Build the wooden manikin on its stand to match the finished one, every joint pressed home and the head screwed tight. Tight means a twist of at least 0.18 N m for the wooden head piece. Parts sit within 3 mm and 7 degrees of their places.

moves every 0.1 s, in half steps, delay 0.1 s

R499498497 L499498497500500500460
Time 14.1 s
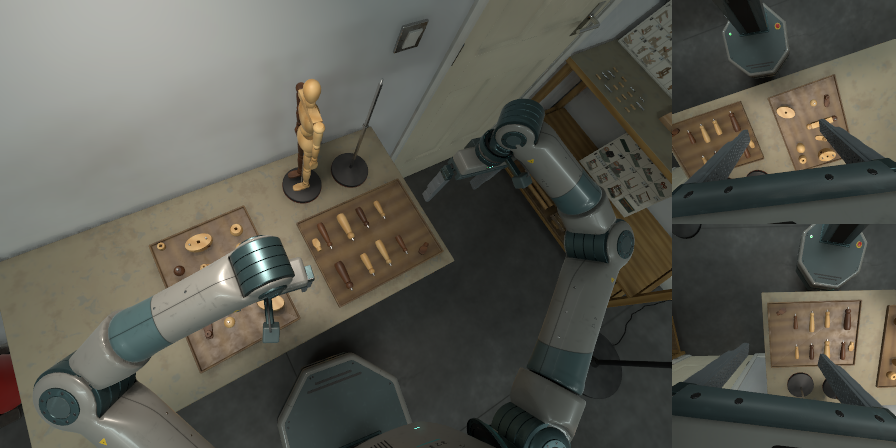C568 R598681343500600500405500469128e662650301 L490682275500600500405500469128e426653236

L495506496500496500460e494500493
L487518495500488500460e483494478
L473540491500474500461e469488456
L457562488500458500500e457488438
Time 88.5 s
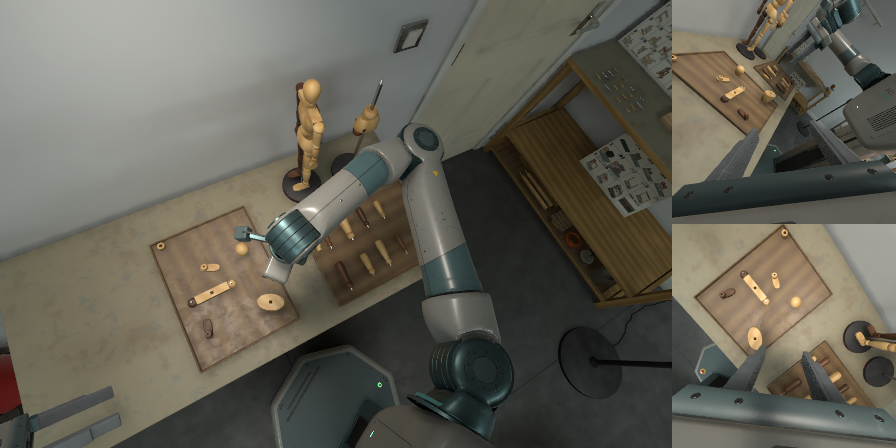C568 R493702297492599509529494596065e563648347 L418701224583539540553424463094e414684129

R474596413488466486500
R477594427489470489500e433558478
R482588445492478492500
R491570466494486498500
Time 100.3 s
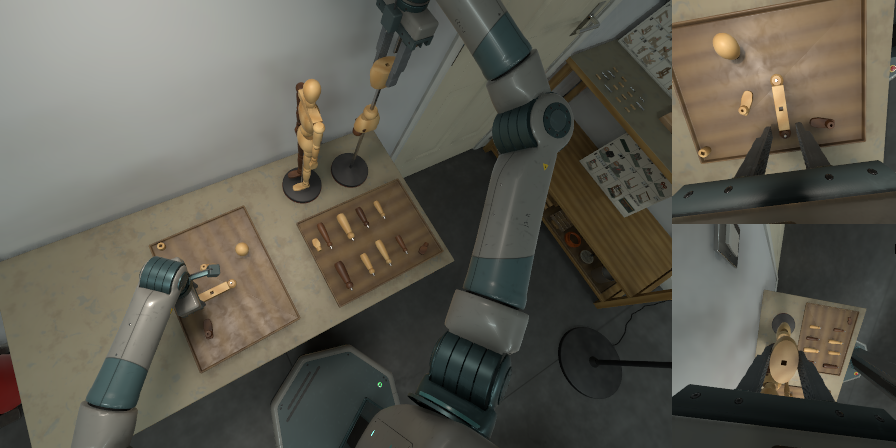C568 R547646397500600499549499413046e602610339 L438743283500600500548500412044e428673198

hold
hold
R502502496503500499500
R499500491507500499500
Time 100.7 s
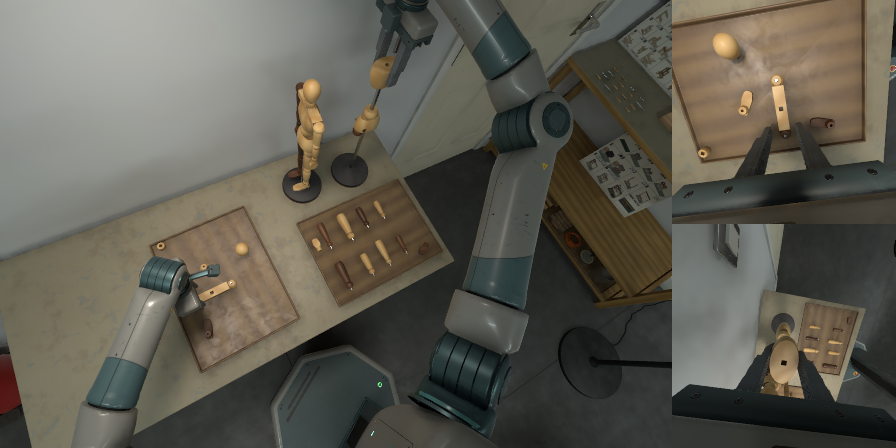C568 R547646397500600499549499413046e602610339 L438743283500600500548500412044e428673198

R498498490510500498500
R498496490510500498500
R499494491507500499500
R501496494
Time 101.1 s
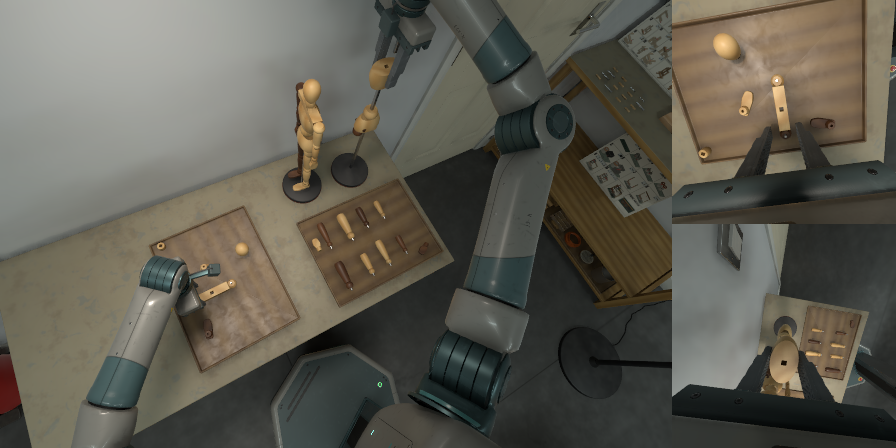C568 R547647396502600504549503413046e604611339 L438743283500600500548500412044e428673198

R501498498
R502498501
hold
R503500503
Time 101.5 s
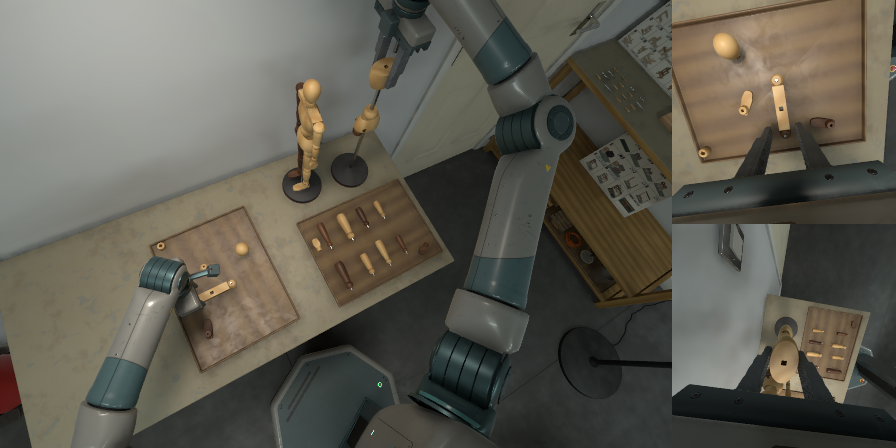C568 R547647396502600505549503413046e604611339 L438743283500600500548500412044e428673197

R503500503500500500500
R503500503497500501500
R503500503493500501500
R502500501490500502500
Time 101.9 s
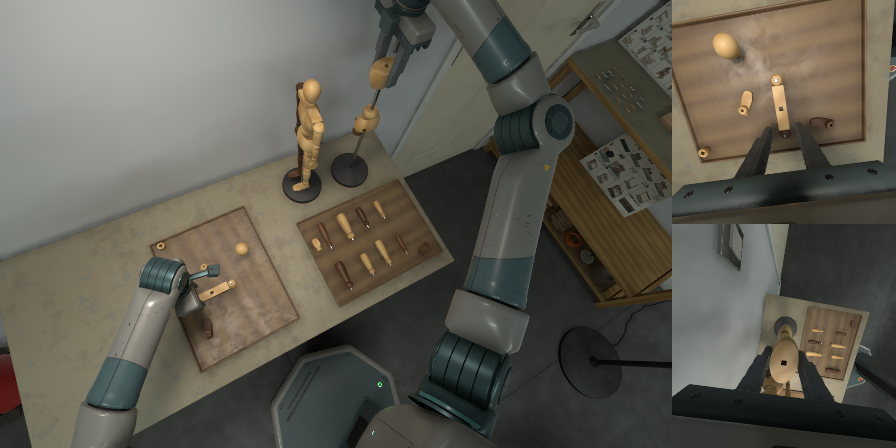C568 R547647397501600503549502413046e604611339 L438743283500600500548500412044e428673198

R501502498492500503500
R500500496
R499500493
hold
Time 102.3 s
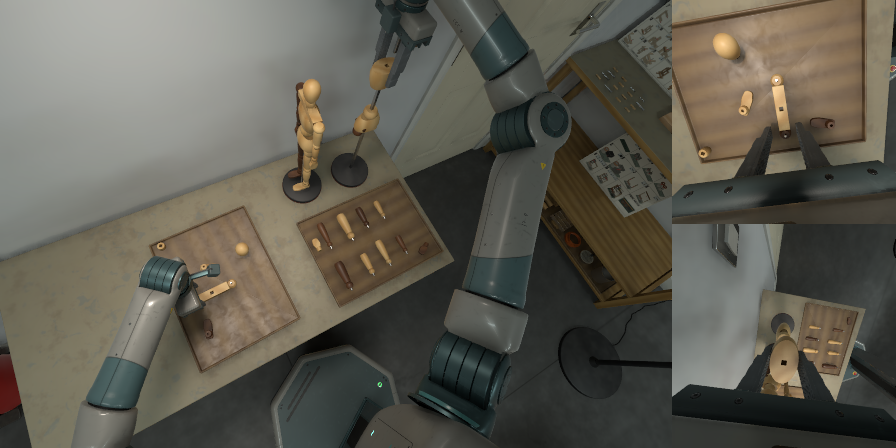C568 R548648397500600498549498413046e602611339 L438743283500600500548500412044e428673198

hold
R500496496
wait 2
R500502496
R500508496
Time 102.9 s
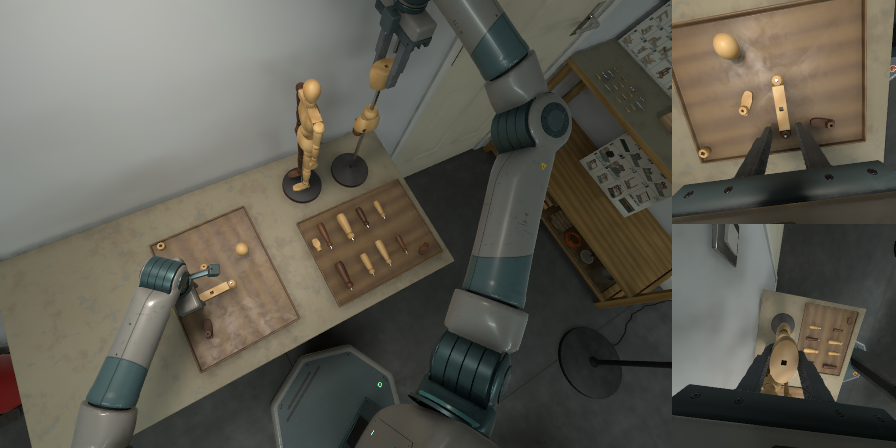C568 R547648397500600499549499413046e602611339 L438743283500600500548500412044e428673198

R500524496
R500540496
R500556496
R500566496
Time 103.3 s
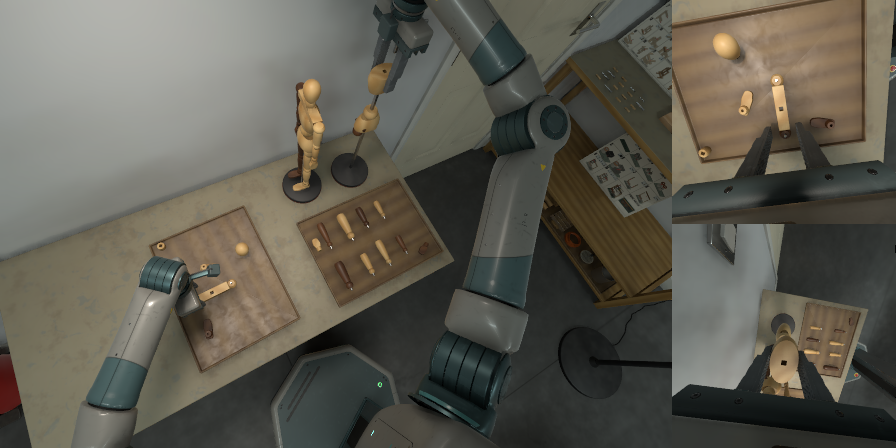C568 R547653397500600499549499413046e603613340 L438743283500600500548500412044e428673198

R499570497
R499568497
R500554496
R500540496
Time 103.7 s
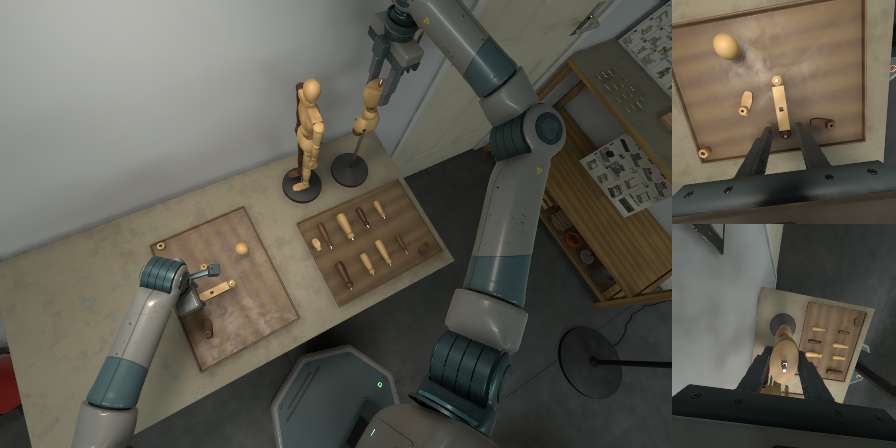C568 R547664397500600498549498413046e606619341 L438743283500600500548500412044e428673198

R500524496
R500512496
hold
hold
